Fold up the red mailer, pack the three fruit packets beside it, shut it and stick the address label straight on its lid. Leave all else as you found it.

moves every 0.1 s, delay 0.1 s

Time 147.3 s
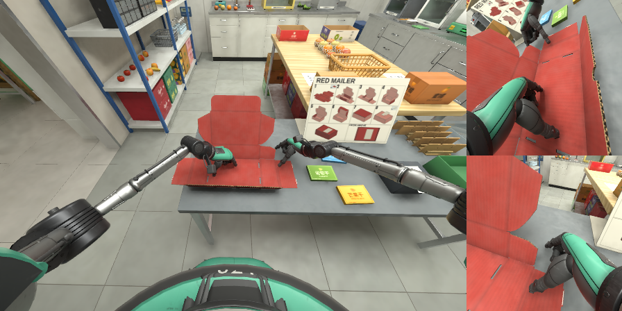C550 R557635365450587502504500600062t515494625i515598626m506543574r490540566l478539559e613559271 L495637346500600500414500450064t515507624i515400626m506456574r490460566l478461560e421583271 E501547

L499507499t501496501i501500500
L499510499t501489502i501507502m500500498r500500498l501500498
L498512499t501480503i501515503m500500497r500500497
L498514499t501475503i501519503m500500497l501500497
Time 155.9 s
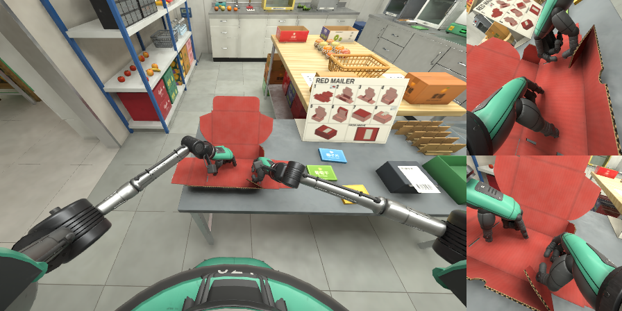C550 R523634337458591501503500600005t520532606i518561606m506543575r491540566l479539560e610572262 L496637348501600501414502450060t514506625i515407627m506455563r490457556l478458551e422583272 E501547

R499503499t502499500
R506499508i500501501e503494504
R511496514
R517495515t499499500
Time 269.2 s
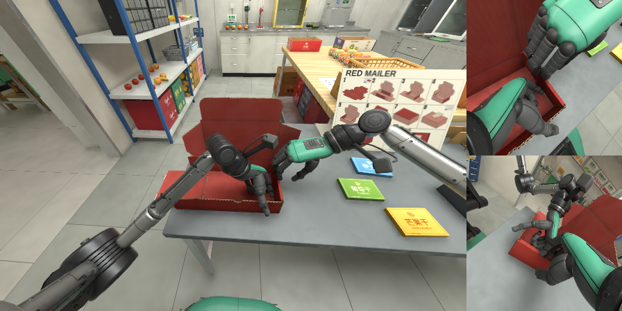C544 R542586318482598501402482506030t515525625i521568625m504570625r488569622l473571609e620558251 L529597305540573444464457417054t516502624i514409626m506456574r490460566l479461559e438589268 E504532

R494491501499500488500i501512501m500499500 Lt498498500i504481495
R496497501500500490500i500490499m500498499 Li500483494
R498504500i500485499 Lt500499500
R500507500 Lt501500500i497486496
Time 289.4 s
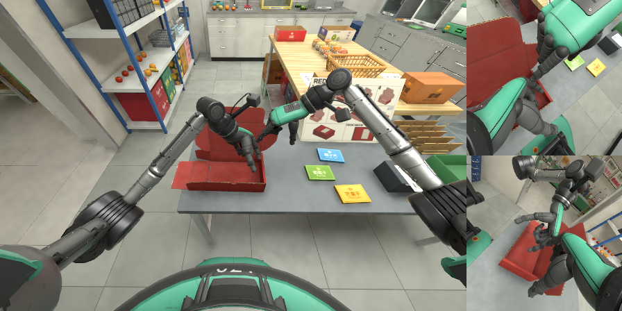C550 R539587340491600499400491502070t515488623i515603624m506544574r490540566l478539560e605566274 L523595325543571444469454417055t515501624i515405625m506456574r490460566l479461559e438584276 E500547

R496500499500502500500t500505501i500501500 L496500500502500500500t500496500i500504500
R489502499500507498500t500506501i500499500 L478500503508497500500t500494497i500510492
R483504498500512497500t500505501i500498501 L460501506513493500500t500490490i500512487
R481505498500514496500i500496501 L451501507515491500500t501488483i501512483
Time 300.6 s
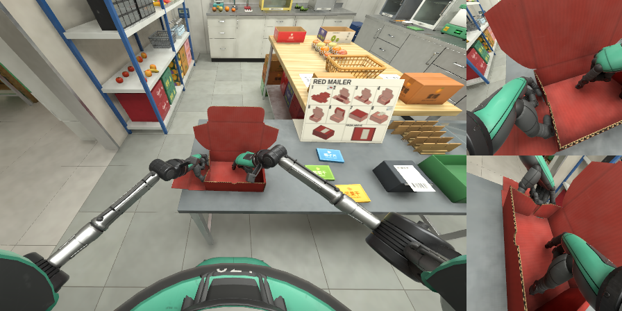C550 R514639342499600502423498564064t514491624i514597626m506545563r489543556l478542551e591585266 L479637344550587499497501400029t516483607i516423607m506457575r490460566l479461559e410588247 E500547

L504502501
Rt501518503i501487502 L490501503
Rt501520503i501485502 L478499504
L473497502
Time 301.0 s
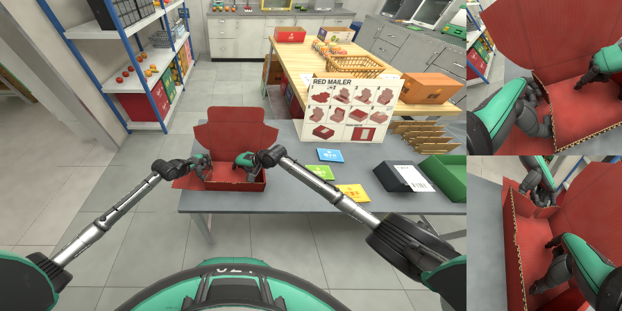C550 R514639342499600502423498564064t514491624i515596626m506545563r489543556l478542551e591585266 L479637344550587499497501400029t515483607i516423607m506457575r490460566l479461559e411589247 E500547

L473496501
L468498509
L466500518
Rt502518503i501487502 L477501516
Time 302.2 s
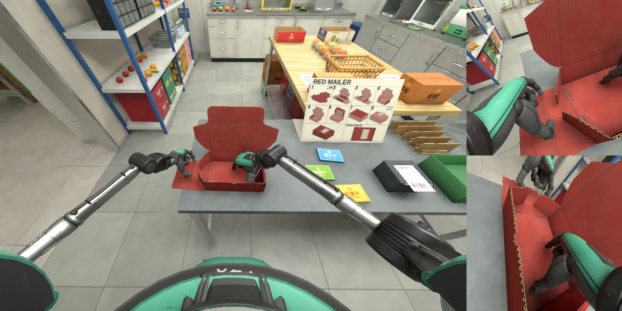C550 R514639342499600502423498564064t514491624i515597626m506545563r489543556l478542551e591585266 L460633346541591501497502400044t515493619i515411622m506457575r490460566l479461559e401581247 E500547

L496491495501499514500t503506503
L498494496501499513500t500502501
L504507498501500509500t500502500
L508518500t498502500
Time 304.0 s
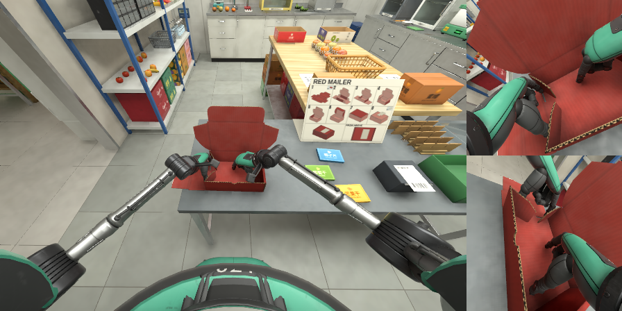C550 R514639342499600502423498564064t514491624i514596626m506545563r489543556l478542551e591585266 L480635343520598503498503400056t512502624i514405625m506457575r490460566l479461559e416590252 E500547

L523501513i502499501
L513501511t502501500
L505502506t502501500i501499500
hold
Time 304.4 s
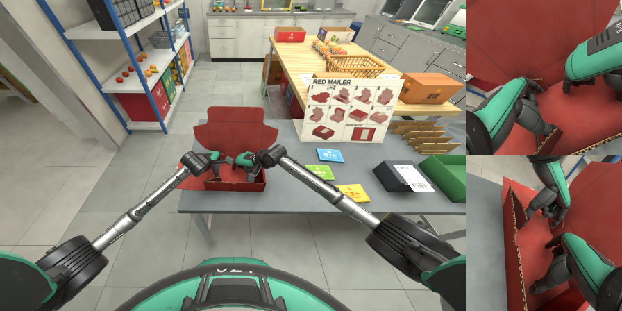C550 R514639342499600502423498564064t514491624i515597626m506545563r489543556l478542551e591585266 L490636346521598502497503400055t516502624i515406626m506457575r490460566l479461559e423592256 E500547

L500501502t500497501i500499500m500500499
L500501496t499492501i500504501m500500497r500499498l500500499
L499502490t499491501i500506501r500500497l500500497
L499502486t499490500i500509500m500500497l501500497
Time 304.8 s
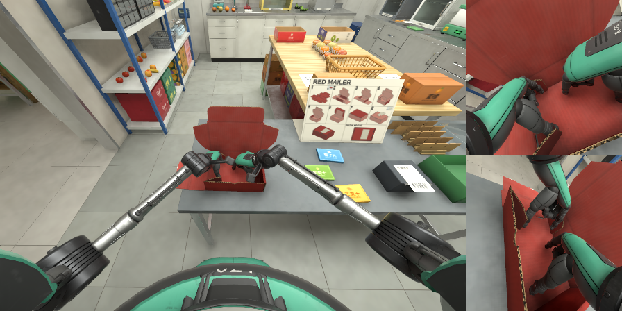C550 R514639342499600502423498564064t514491624i514597626m506545563r489543556l478542551e591585266 L490635346521598503497503400054t516500625i515406626m506456574r490460566l479461559e423593255 E500547

L499502487t500491500i500508500m500500497r500500497
L500501493t500498500i500503500m500500497r500500497l501499498
Lt500504500i500497500m500500497l500500498
Lt500508500i500494500m500500497r500500497l500500498
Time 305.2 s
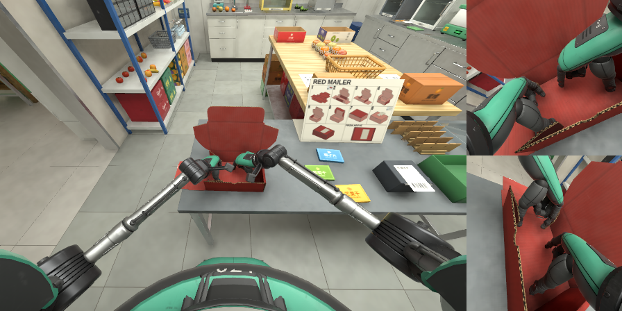C550 R514639342499600502423498564064t514491624i514596626m506545563r489543556l478542551e591585266 L490636340521598503497503400035t515487626i515417627m506456569r491460562l480461556e421593251 E500547

L498502504t500508499i500493499m500500497r499499498l500499498
L492501509t500507499i500494499m500500499l500499499
L485501515t500506499i500495499m500500501r499499501l500499501
L478501513m500500503r500500502l500500502
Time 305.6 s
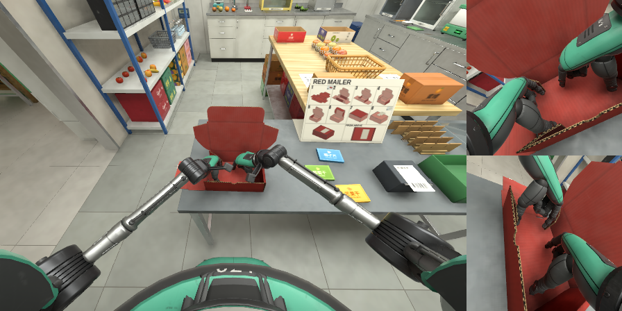C550 R514639342499600502423498564064t514491624i514597626m506545563r489543556l478542551e591585266 L488636341521598503497503400047t515495625i515411626m506456566r490459559l479460553e421593251 E500547

L472501507t500503500i500497500m500500503r500500503l500501503
L470501503t500503500i500497500m500500503r500500503
L470501503m500500503l501501502
L468500504r500500502e477488495
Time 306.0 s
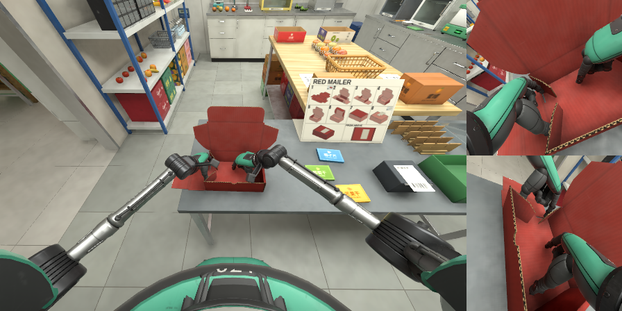C550 R514639342499600502423498564064t514491624i514597626m506545563r489543556l478542551e591585266 L477635343521598503497503400053t515500625i515406626m506456570r490459562l478460556e414590250 E500547

L466498503t500502499i500498499m500500504r500500502l500500502
L465491503r500500502l500500502
L468486503t500501500r500500502
L480490503
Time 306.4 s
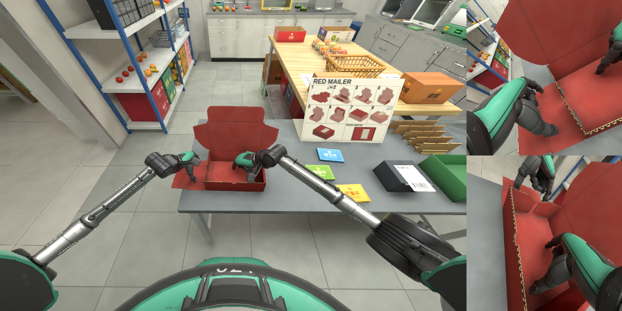C550 R514638342499600502423498564064t514491624i514596626m506545563r489543556l478542551e591585266 L463633343521598503497503400056t515502624i515404625m506457574r490460565l478461558e404584248 E500547

L493498503l500500501
hold
hold
L497501501502506501500t500498500i500504500
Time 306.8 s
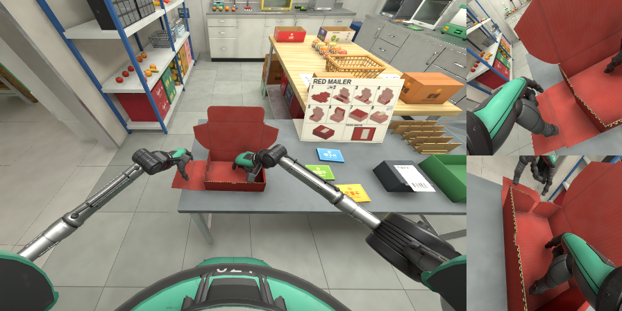C550 R514638342499600502423498564064t514491624i514596626m506545563r489543556l478542551e591585266 L458630344521598503497503400057t515502625i515404625m506457574r490460566l478461560e401581247 E500547

L494500501504513502500t500494499i500510495
L493499500505516502500t500491494i500513488
L493499501505516501500t500488487i501513483
L492500501506516501500t501488484i501508488
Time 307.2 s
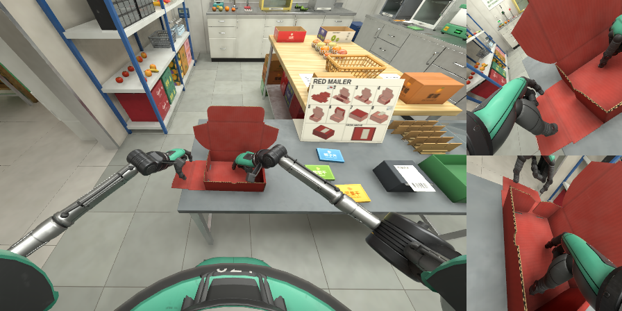C550 R514638342499600502423498564064t514491624i514596626m506545563r489543556l478542551e591585266 L456630343519598505482508402045t515496623i515415620m506457574r490460566l478461560e397577246 E500547

L492500500505516501500t500495491
L493500500505516502500t500495494
L493500500505516502500t499495498i500504498m500500499r500500499l501500499
L492500501505516501500t500499498i500501499m499500500r500500501l501500500
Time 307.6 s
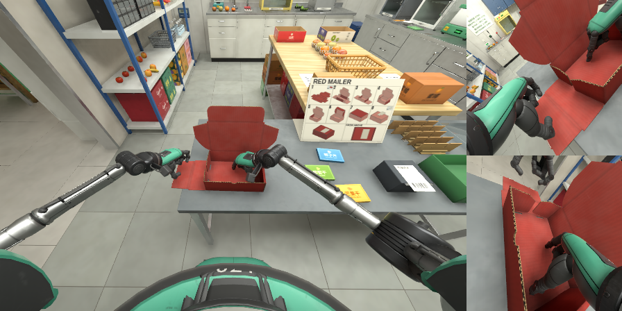C550 R514638342499600502423498564064t514491624i514596626m506545563r489543556l478542551e591585266 L453629343518598509459515410030t516485609i516423608m506457574r490460566l478461560e391570247 E500547

L492500501505516501500t500499499i500502499m500500499r500501500
L492500501505516502500i500498501m500500501r500500501
L493499500505517502500
L493499500505517501500
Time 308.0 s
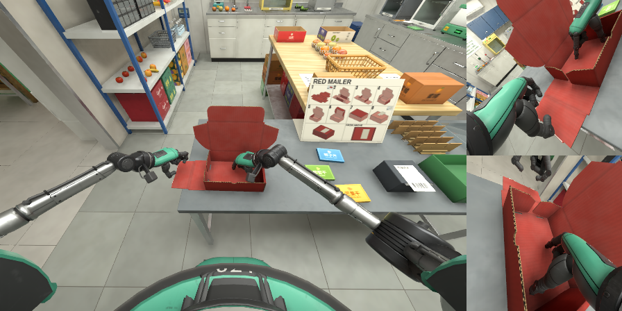C550 R514638342499600502423498564064t514491624i514596626m506545563r489543556l478542551e591585266 L450629342518598512441520422027t516483607i516425607m506457574r490460566l479461560e388564248 E500547

L493500501506516501500
L494505501506516500500
L496508502506517498500m500500499
L497510503506517496500
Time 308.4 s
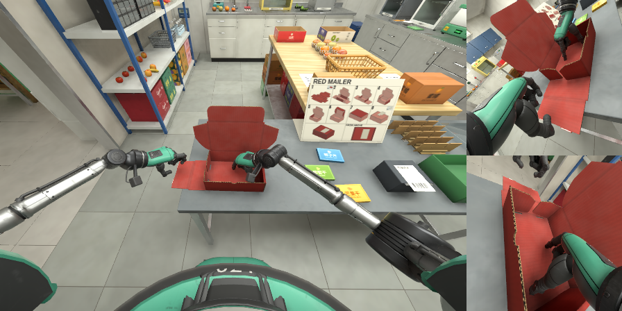C550 R514638342499600502423498564064t514491624i514596626m506545563r489543556l478542551e591585266 L446628341520597517422526443027t516482607i516423608m506457575r490460566l479461560e388565247 E500547

L497511503506517496500
L497511503507517496500t500501500
L498510504507517496500
L497510504507517497500
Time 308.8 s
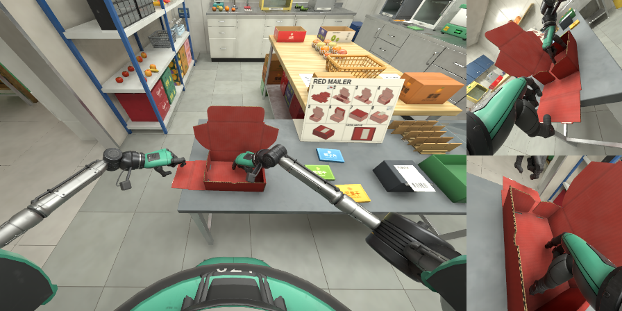C550 R514638342499600502423498564064t514491624i514596626m506545563r489543556l478542551e591585266 L445632342530593520413535467027t516482607i516423608m506457574r490460566l479461560e394572250 E500547

L497511504506517497500
L497511503506517497500
L498511503506515497500
L500514502504509498500
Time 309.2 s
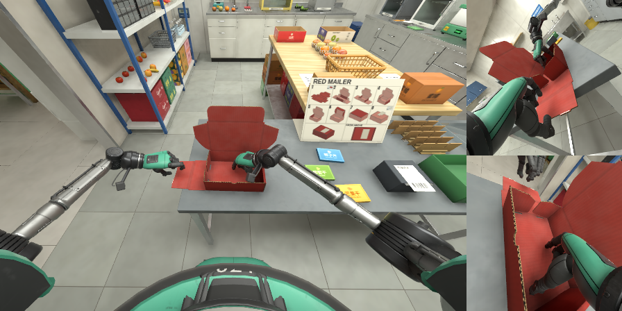C550 R514638342499600502423498564064t514491624i514596626m506545563r489543556l478542551e591585266 L444636342540589521410542493028t516483607i516423608m506457574r490460566l479461560e401577257 E500547

L501518502501504498500
L502519502499501499500
L504517502
L514511502e505502502
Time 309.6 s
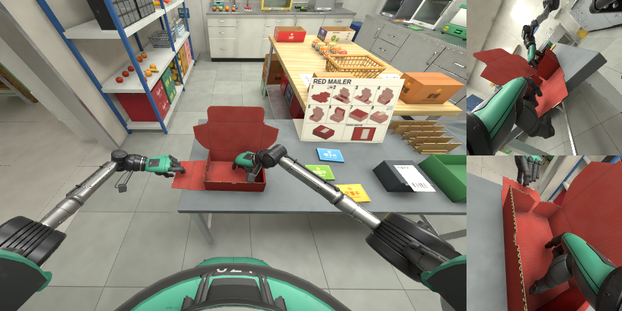C550 R514638342499600502423498564064t514491624i514596626m506545563r489543556l478542551e591585266 L445642342545587520411546503028t516483607i516423608m506457574r490460566l479461560e406579262 E500547

L522506502e502502499
L517502502
hold
hold
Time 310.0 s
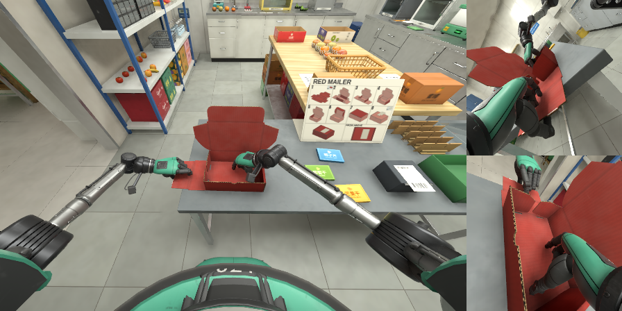C550 R514639342499600502423498564064t514492624i514596626m506545563r489543556l478542551e591585266 L451645342545587520411545503028t516483607i516423608m506457574r490460566l479461560e408580262 E500547

L500501502
L500500502
L501492502
L501483502500500502500
L501478502500500503500
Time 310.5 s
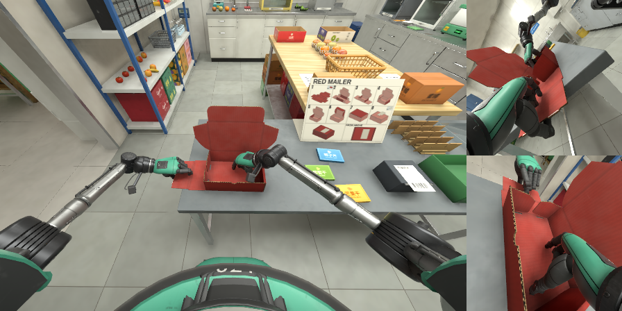C550 R514639342499600502423498564064t514491624i514596626m506545563r489543556l478542551e591585266 L452643342545587520411545503028t516483607i516423608m506457574r490460566l479461560e407580262 E500547

L503476502500500504500
L507474502499500504500
L510472502499500505500t500499499
L514471502500500506500
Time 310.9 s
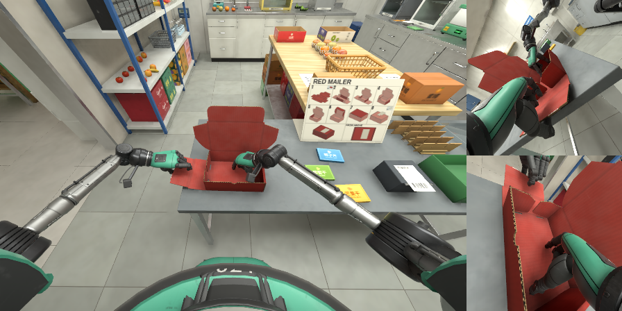C550 R514639342499600502423498564064t514491624i514596626m506545563r489543556l478542551e591585266 L453633342540590520408540503028t516483607i516423608m506457574r490460566l479461560e401576258 E500547

L519471502500500506500
L524473502500500506500e492487505
L528475502500500507500e495488508
L532478502500500507500
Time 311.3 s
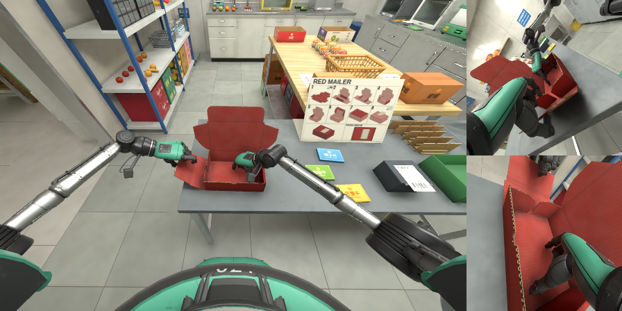C550 R514639342499600502423498564064t514491624i514596626m506545563r489543556l478542551e591585266 L460620342531593520405531503028t516483607i516423608m506457574r490460566l479461560e397571259 E500547

L535481502500500506500
L536486501500500505500
L534491501500500503500
L522496502
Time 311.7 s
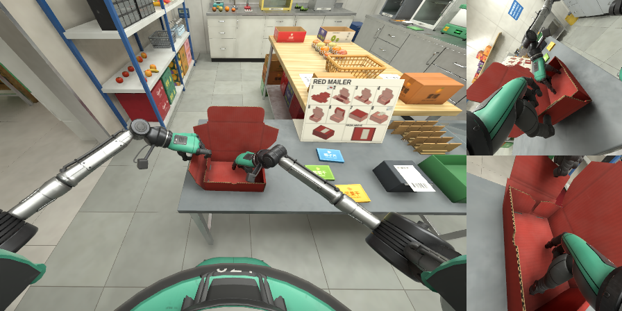C550 R514639342499600502423498564064t514492624i514596626m506545563r489543556l478542551e591585266 L472612342523595521403523503028t516483606i516423608m506457574r490460566l479461560e399570264 E500547

L508499502
hold
hold
hold
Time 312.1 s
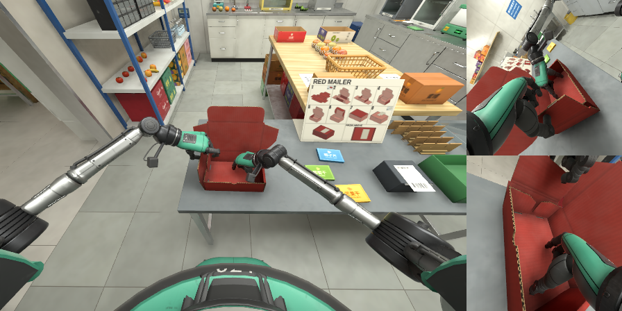C550 R514639342499600502423498564064t514491624i514596626m506545563r489543556l478542551e591585266 L480610341521595521402521503027t516482606i516423608m506457574r490460566l479461560e401570266 E500547

L483506504499500499500
L467511504499500498500t500501500
L461516504500500496500
L464520504500500494500
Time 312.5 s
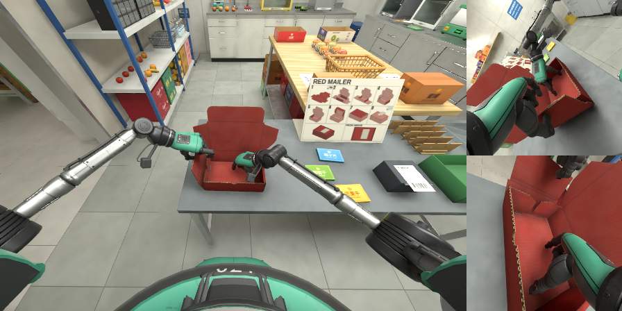C550 R514639342499600502423498564064t514492624i515596626m506545563r489543556l478542551e591585266 L473612342523595521403523503027t516482606i516423608m506457574r490460566l479461560e398570263 E500547

L471522504499500493500
L476521503499500494500
L478520502499500496500
L477516502499500497500
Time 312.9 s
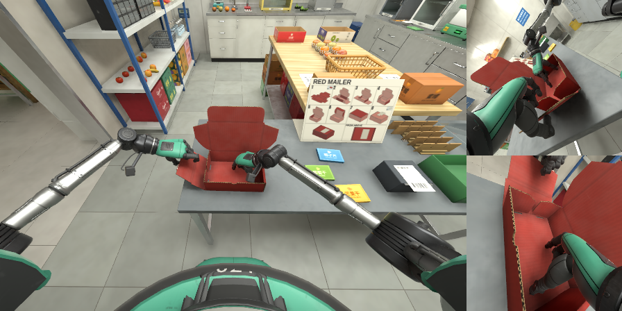C550 R514639342499600502423498564064t514492624i514596626m506545563r489543556l478542551e591585266 L460620342532593521405532503028t516483607i516423608m506457574r490460566l479461560e397572259 E500547

L475499503500500497500
L473481503500500496500e489488496
L473473500501500496500
L475474496501499495500
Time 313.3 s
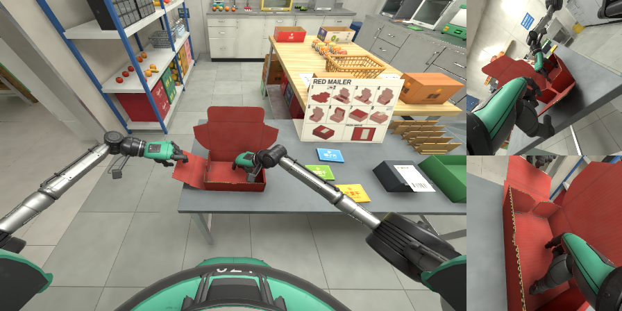C550 R514639342499600502423498564064t514492624i514596626m506545563r489543556l478542551e591585266 L449619342537591521407537503028t516483607i516423608m506457574r490460566l479461560e395570257 E500547

L477475493502499495500
L478475494502499496500
L487485497501499497500
L496496501
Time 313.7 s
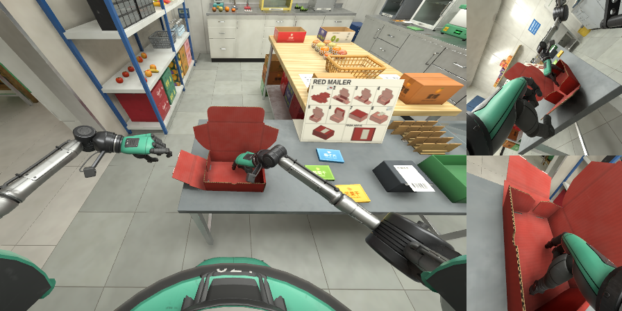C550 R514639342499600502423498564064t514492624i514596626m506545563r489543556l478542551e591585266 L439608339542587525410543503028t516483607i516423608m506457574r490460566l479461560e389565251 E500547

hold
hold
hold
Lt501501504i499497506m500500505
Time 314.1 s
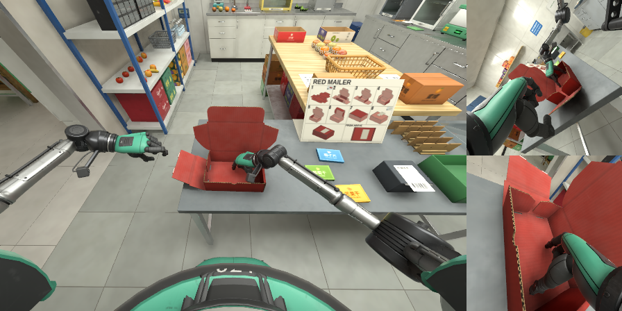C550 R514639342499600502423498564064t514492624i514596626m506545563r489543556l478542551e591585266 L438606338543587525410544502028t516483607i516423608m506457574r490460566l479461560e388564250 E500547

Lt503509512i500488514m499497521r500502512l500501504
Lt500518516i502478515m498476542r498491538l500500525
Lt496524512i504476509m498445544r497461553l497477545
Lt498519505i505485503m499448528r496436541l491443540
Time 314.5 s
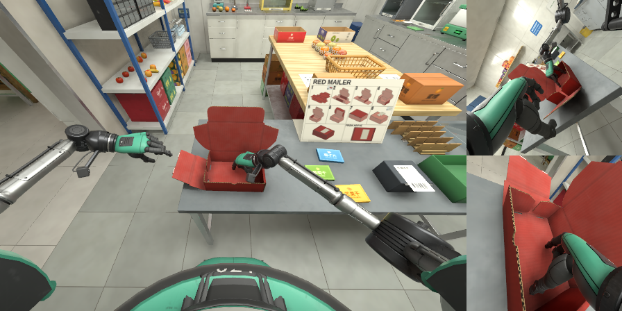C550 R514639342499600502423498564064t514492624i514596626m506545563r489543556l478542551e591585266 L438606338543587525410544502056t517496621i517404624m505445608r490459593l479464576e388564250 E500547

Lm500461508r499450518l492437516
Lt500505499i502499500m500483500r501474501l496459497
Lr501487498l500484494
hold
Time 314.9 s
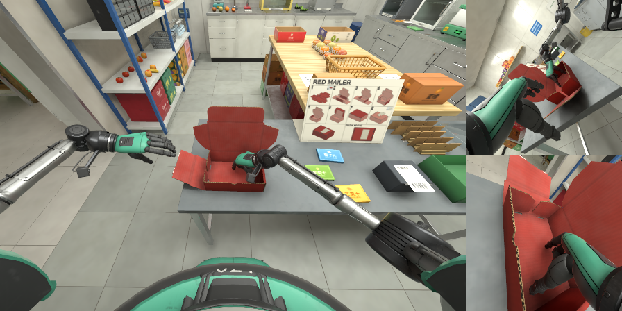C550 R514639342499600502423498564064t514492624i514596626m506545563r489543556l478542551e591585266 L438606338543587525410544502096t515511623i521394624m504395625r487401623l472399604e388564250 E500547

L499504503500500499500t500493501i500503501m500503500r500500499l500499500
L496515504500500494500t500487501i500508501m500509500r500510499l501505503
L492528506499500487500t500484501i500511501m500512500r500511499l501508504
L490535507499501484500t500487500i500513500m500512500r500511500l500507504
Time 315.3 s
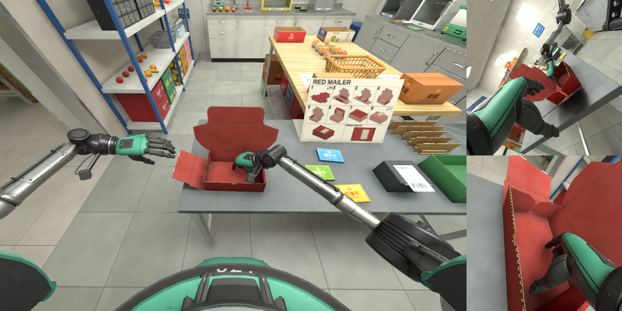C550 R514639342499600502423498564064t514492624i514596626m506545563r489543556l478542551e591585266 L437610339549584525413550503087t515503624i521400625m504400625r488402622l472399604e390566250 E500547

Rt502518503i501487502 L492536507499501484500t500487500i500512500m500512500r500512500l500508503
L498531505499500486500t500486500i500512500m500512500r500512500l500510503
L503525503499500488500t500486500i500512500m500512500r500512500l500512501
L505522503499500489500t500495500i500512500m500512500r500512500l500509500
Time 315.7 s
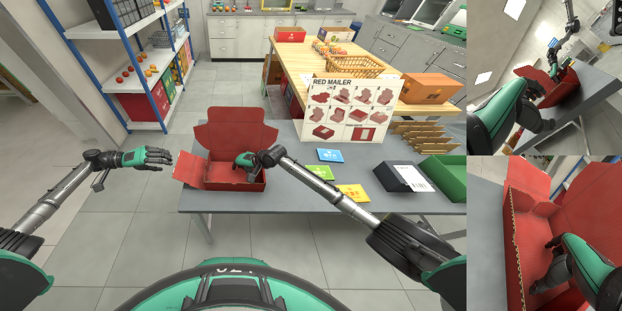C550 R514639342499600502423498564064t514492624i514596626m506545563r489543556l478542551e591585266 L435623340567570524427569503055t515486624i521416625m504416625r488416622l473414610e400576257 E500547

L507521502499500490500t500498500i500506500m500507500r500505500l500506499
L512514502499500494500t500499500i500505500m500505500r500505500
L518504502t500498500i500503500m500503500l500503500
L521491502t500501500i500501500m500501500l500504500e490503483
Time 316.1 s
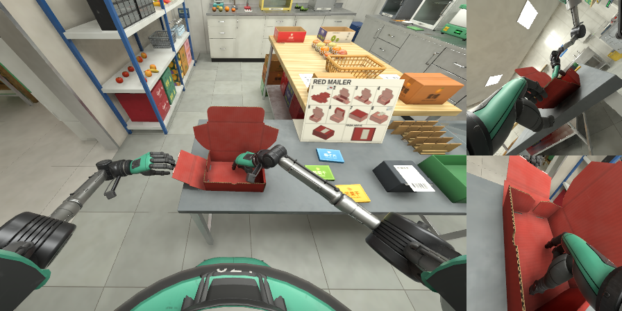C550 R514639342499600502423498564064t514492624i515596626m506545563r489543556l478542551e591585266 L440629340575562524436577502041t515481624i521425625m504425625r488425622l473421609e409580265 E500547

L522481501t501492498i500505499m500503499
L527480500t501482496i500510498m500505499
L531481501t502477495i500512498m500507499
L534484501500500502500t499505502i500497501m500500501
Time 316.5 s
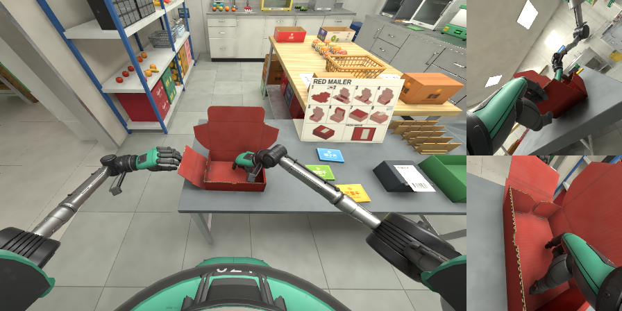C550 R514638342499600502423498564064t514492624i514596626m506545563r489543556l478542551e591585266 L450620340575562524436577502024t516469622i521433624m504429624r488427622l473425609e405580257 E500547

L536488501500500504500
L536490501500500506500t499515503m501495501
L535494501500500506500i500497500e497498497
L532499501500500504500
